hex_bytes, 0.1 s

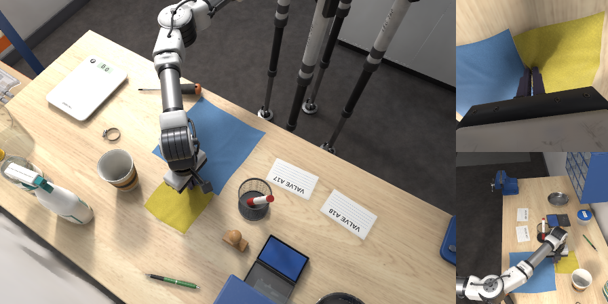R -122 841 336, 1 100 0, -58 0 -81, 5. Camera 855, -2 89 46, 100 3 0

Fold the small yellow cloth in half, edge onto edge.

800800800800800800FF6
